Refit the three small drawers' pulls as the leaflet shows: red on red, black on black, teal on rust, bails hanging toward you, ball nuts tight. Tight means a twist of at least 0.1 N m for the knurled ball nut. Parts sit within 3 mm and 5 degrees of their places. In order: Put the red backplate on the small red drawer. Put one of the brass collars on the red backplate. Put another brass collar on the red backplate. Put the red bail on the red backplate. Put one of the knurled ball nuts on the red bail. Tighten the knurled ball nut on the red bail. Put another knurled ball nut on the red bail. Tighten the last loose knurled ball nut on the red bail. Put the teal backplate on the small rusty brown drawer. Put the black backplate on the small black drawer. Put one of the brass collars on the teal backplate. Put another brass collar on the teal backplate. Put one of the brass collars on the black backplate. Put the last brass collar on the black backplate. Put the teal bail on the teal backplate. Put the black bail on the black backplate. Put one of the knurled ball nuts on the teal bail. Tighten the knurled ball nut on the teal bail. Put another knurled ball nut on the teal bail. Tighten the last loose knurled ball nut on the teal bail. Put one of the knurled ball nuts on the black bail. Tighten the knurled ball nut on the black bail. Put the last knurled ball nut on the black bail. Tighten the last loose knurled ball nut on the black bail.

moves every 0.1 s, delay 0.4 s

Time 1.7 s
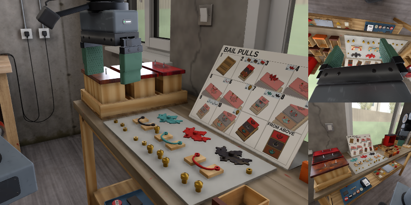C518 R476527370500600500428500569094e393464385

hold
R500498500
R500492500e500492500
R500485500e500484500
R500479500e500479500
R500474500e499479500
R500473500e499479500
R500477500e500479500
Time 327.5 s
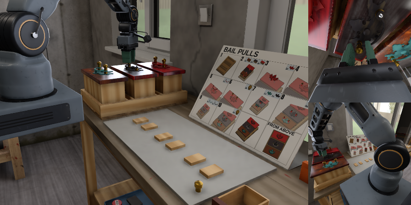C518 R469550543500600500474500404029e433455481

R500499500500462500500
R500500500500486500500
hold
hold
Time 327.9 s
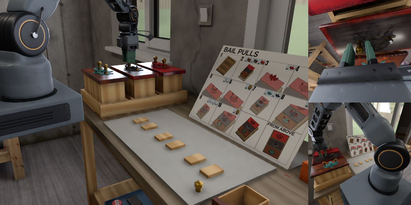C518 R469550543500600500559500419029e433455481

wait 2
R500500500500523500500
R500500500500546500500
R500500500500557500500
R500500500500558500500
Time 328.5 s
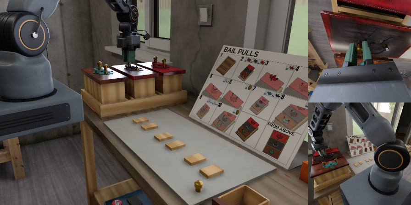C518 R469550543500600500575500434017e433455481

R500500500500558500500
R500500499500557500500
R500500500500558500500
R500500500500557500500
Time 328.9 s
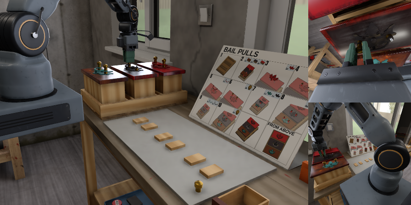C518 R469550543500600500533500405017e433455481

R500500500500557500500
R500500500500557500500
R500500500500557500500
R500501499500558500500
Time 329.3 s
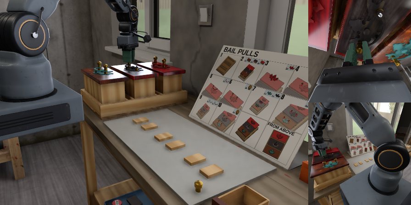C518 R469550543500600500451500413017e433455481

R500501499500558500500
R500501499500558500500
R500501499500558500500
R500501499500558500500
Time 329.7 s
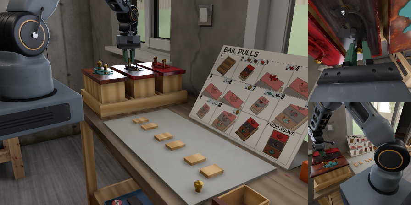C518 R469550543500600500403500476017e433455481

R500501499500558500500
R500500499500558500500
R500500499500558500500
R500500500500558500500
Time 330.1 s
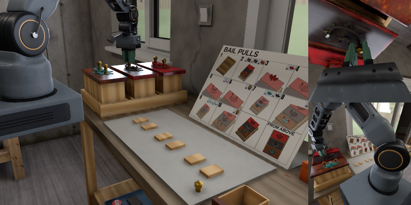C518 R469550543500600500417500556017e433455481

R500501500500557500500
R500501500500557500500
R500501500500557500500
R500501499500558500500
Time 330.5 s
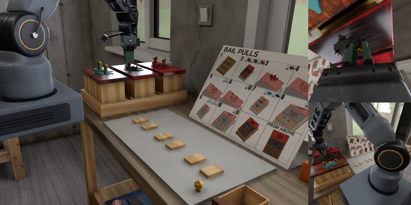C518 R469550543500600500486500599017e433455481

R500501499500558500500
R500501499500554500500
R500501500500535500500
R500501500
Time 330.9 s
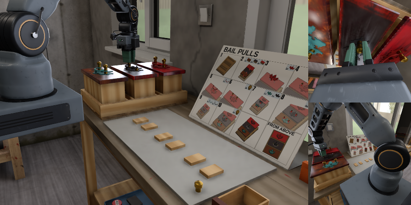C518 R469550543500600500563500578017e433455481

hold
hold
R500501500500515500500
R500500501500529500500
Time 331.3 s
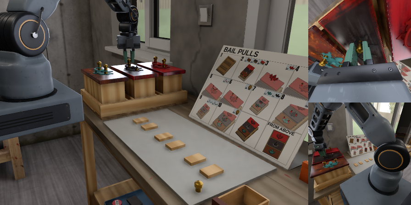C518 R469550543500600500598500518018e433455481

R500500501500535500500
R500500500500533500500
R500500500500522500500
hold
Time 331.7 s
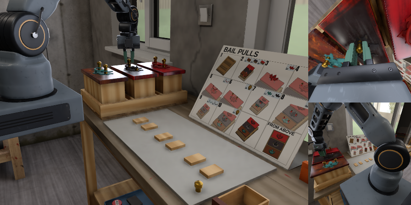C518 R469550543500600500600500509018e433455481

hold
hold
R500500500500500500515
R500500500500500500508
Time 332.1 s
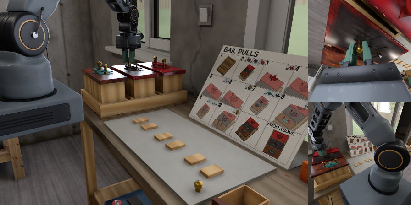C518 R469550543500600500594500467018e433455481

hold
hold
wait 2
R501497500
R501493499
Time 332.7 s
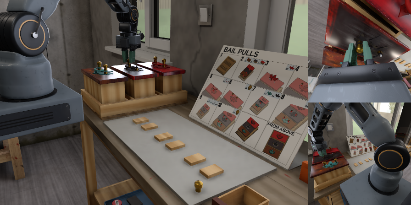C518 R469550543500600500594500465024e433455481

R502488495501496499503
R503484487501491499500
R507483474500485500500
R512487459499479500500
R516493447500474500500
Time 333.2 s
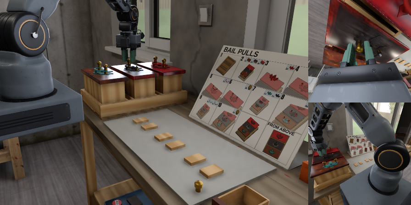C518 R469549543500600500594500465025e433455481

R518498439500472500500
R519500437499472500500
R521500436499471500500
R521500436499470500500
